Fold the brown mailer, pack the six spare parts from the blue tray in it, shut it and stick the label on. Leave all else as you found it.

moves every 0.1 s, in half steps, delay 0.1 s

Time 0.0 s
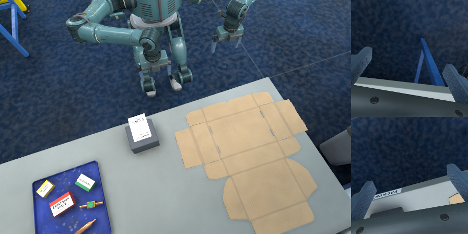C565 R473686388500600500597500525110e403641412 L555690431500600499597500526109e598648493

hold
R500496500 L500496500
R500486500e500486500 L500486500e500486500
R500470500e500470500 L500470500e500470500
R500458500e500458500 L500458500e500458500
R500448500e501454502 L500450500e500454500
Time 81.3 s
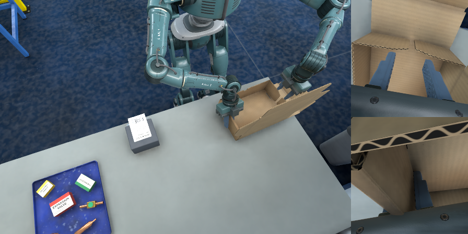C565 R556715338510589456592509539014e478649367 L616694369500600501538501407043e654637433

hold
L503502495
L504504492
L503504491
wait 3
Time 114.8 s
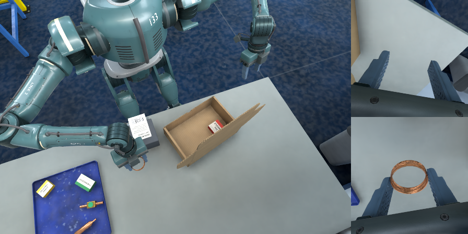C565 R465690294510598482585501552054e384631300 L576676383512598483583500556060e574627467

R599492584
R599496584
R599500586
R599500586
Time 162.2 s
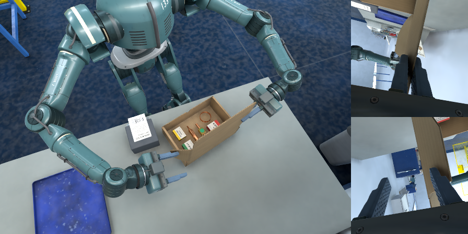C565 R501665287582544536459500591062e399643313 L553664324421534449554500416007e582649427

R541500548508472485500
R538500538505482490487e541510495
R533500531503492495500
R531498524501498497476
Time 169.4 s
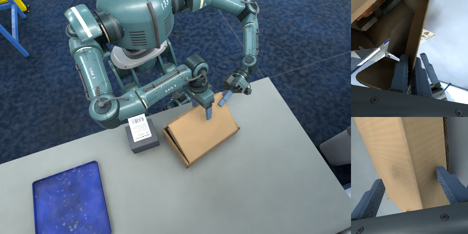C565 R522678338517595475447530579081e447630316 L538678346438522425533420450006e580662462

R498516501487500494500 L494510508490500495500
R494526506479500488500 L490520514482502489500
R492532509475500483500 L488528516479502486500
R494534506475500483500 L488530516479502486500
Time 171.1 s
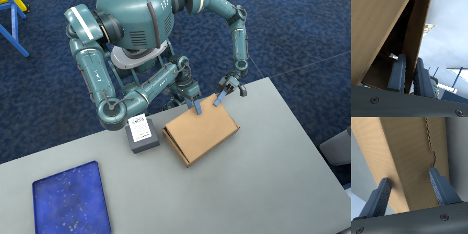C565 R516690345532582452454557568060e448637317 L536688350440512421518406472017e571675469

L505502503e492508502
L525500517e488506516
L548500533e482506529
L560502544e482506535
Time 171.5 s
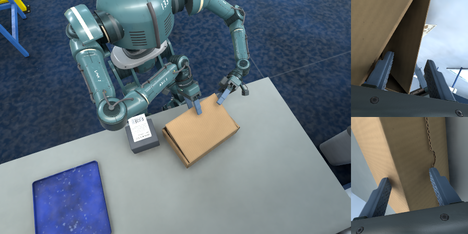C565 R516690346532582453454557568060e448637317 L539688353440512421518406472049e569676471

R499502503500500500505 L562496541e486504528
R496510508503500501500 L558464523
R494520513508498504513e501504502 L552432504
R491528518511498509500 L543422497
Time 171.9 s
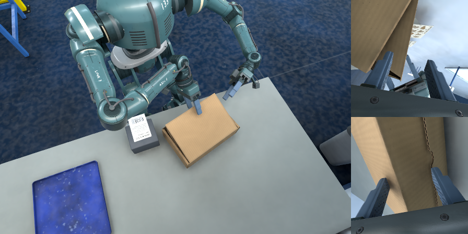C565 R516691347532583454454556569076e448637317 L553681359440512421518406472049e569674476

R489536518516500512509 L536436495
R489536518518500511500 L522462497
R488530514516500512500
R491526511514500512500
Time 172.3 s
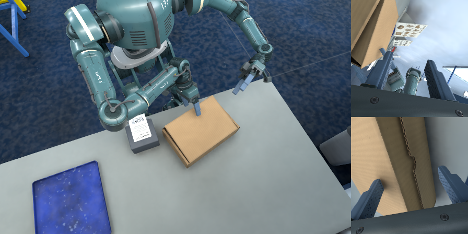C565 R513698350525590463449544574085e447641318 L558672359440512421518406472049e572670475

R496522508513500508500
R499522503
R498522501503500503500
R500514500501500502500
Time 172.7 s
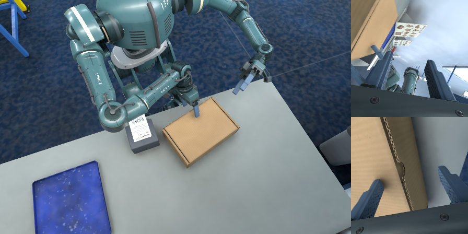C565 R513702351522592469448538576085e447643318 L558672359440512421518406472049e572671475

hold
hold
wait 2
L501500497
R500502500
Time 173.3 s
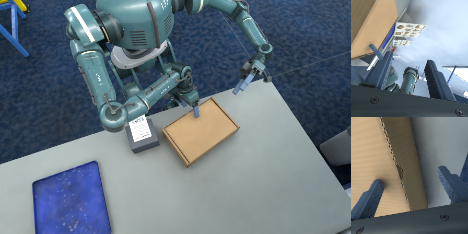C565 R513703351521592469448538576085e447644318 L558672358440512421518406472049e572671475

hold
hold
R500480500 L527500500518486498460
R500458500500500500460 L557502501538472494460
R503446495496498495460 L573498504548466491460
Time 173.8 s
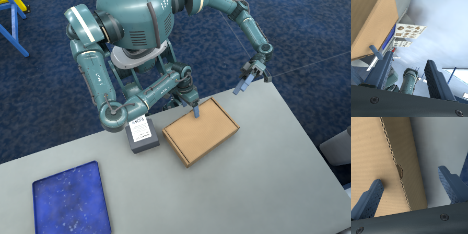C565 R513700351521593469448538576085e447642317 L562672358446520418519408465044e575664477

R503450491493496492460 L577500503549462490460
R506452486487494485460 L581500503551460490500
R507458483481494481464 L581500503554460491500
R508470480473492475500 L581500503554458491500
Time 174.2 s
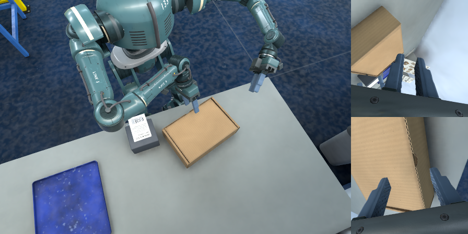C565 R514690349530588463449547572053e445637316 L578673359470553420526424440009e582648476

R510482478469490470500 L581500503552458492500
R510488478468488466500e489496497 L581500503552458492500
R510490478468488466500e486498494 L581500503554460491500
R509490476468490466500e489504497 L578500502553460489500
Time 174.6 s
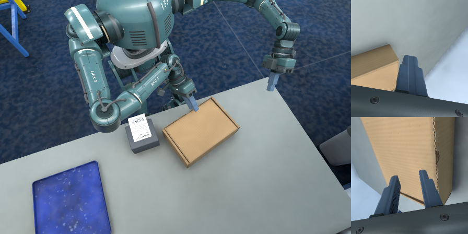C565 R515686345550569448457572555031e442635315 L595672359495581441542448426000e586647461

R511490475468490466500e489508497 L576500501551460490500
R512492477466488467500e489514497 L570502501548464491500
R510492478469488468500e491510499 L559502502540470493500
R506494486481494479500e493508498 L534502502524482496500
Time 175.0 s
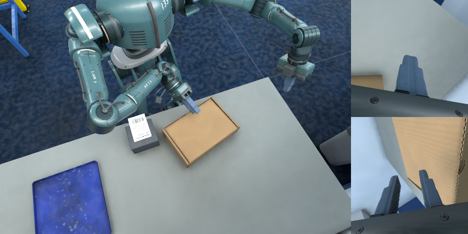C565 R518684340568542440473591532031e440638314 L610672359513596474560471425000e587643442

L511502501510494499500
hold
hold
hold
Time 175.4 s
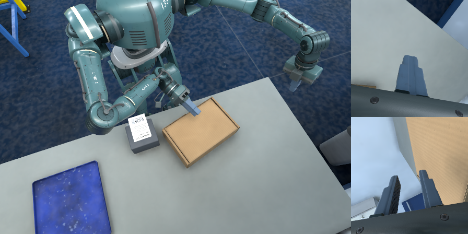C565 R518683339572534439479594527031e440638314 L613672360516597482564476427000e587642439

hold
L498500501
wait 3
B497498496
B488494485
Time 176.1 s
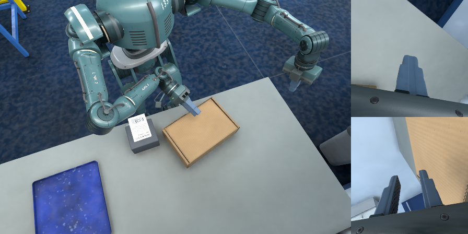C565 R518684338571534439479594527031e439638314 L613672359515597482563476426000e587642439

B474489469
L494496500 B460484454
B450481443
B445479437
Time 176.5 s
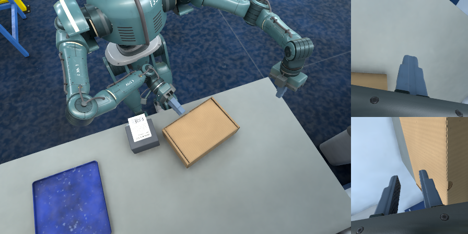C565 R493684341563534430482594529031e412638327 L590672350513597480554476419000e574642433

B443478435
B446479437
B453482445
B463486457
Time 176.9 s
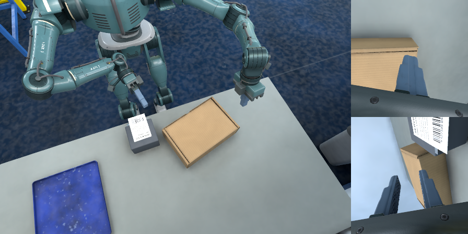C565 R457683351550534420488594532031e375638351 L553672342510597478538476411000e553642426

B476490472
B490496488
hold
hold
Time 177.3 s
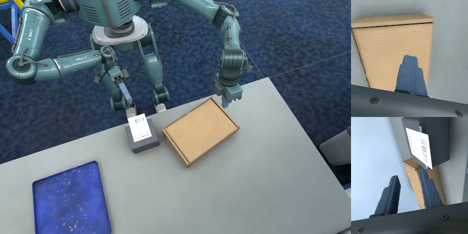C565 R447683355546534418489594533031e366638359 L543672341508597477534476409000e547642425

hold
hold
hold
hold
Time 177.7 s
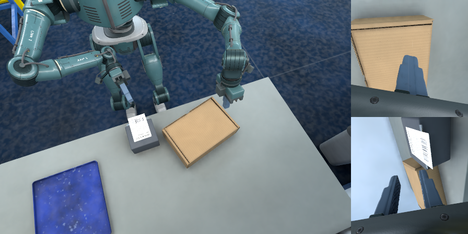C565 R448683354546534418489594533031e366638359 L544672341508597477534476409000e547642425

R503526491
R506552479500498500500
R510568465
R513564456e506522504
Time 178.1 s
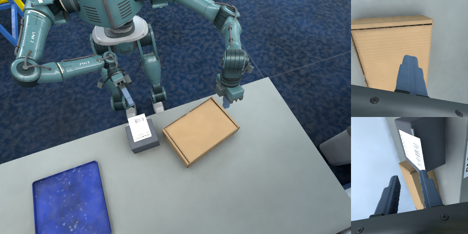C565 R449690351546534418489594533031e366641359 L544672341508597477534476409000e547642425

R515548455e507512502
R514526460e504504501
R509512476e502500499
hold
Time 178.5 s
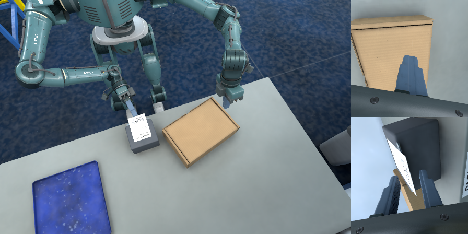C565 R452699342546534418489594532031e367644360 L544672341508597477534476409000e547642425

hold
R500498500500500500470
hold
hold
hold
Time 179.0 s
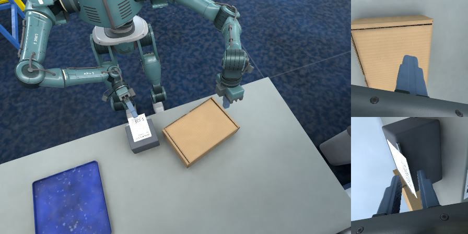C565 R452699342546534418489594532017e367644360 L544672341508597477534476409000e547642425

hold
hold
hold
hold
